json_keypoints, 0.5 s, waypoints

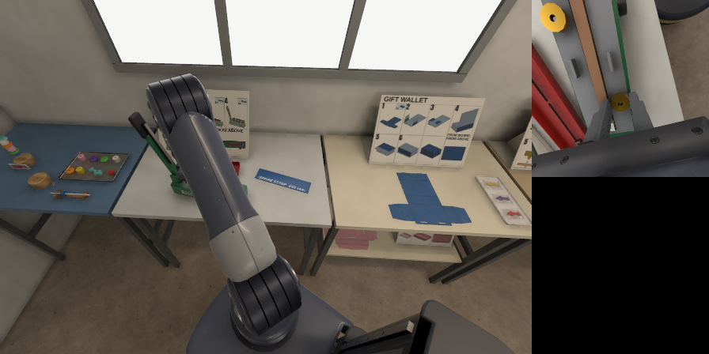R 540 -195 833, 0 0 -100, -47 88 0, 28. Base. Camera -12 91 1551, 38 -51 -77, -80 -60 0
{"arm": {"points": [540.1, -194.6, 953.4, 551.4, -216.1, 833.5, 529.2, -174.1, 833.3]}, "base": [0.0, 0.0, 0.000]}

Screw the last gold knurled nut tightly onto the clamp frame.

{"arm": {"points": [539.8, -194.7, 953.7, 543.4, -211.6, 833.8, 536.2, -178.6, 833.7]}}
